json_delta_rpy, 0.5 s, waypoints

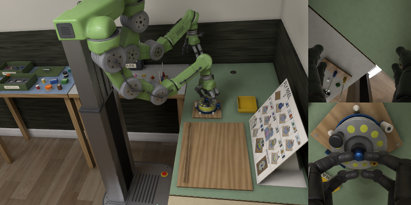R 450 183 71, 8 12 -99, -82 57 0, 14, tips 18 -15 131, 18 14 131, -18 9 131, -18 -9 131. L 333 485 179, 0 0 -100, 70 -71 0, 126, tips 18 74 147, 18 -74 147, -18 -74 147, -18 74 147. Base. Camera 538 -1178 1041, -24 78 -58, 97 21 -12

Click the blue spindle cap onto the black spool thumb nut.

{"right": {"position": {"x": 0.1, "y": 0.0, "z": 4.6}, "grip": 0.00, "thumb": {"thumb_x": 0.0, "thumb_y": 9.2, "thumb_z": -3.5}, "index": {"index_x": 0.0, "index_y": -12.4, "index_z": -5.4}, "middle": {"middle_x": 0.0, "middle_y": -11.5, "middle_z": -6.7}, "ring": {"ring_x": 0.0, "ring_y": 12.6, "ring_z": -6.6}}, "left": {"position": {"x": 0.1, "y": -0.1, "z": 0.0}}, "base": {"forward": 0.2, "left": 0.1, "turn_left": 0.0}}
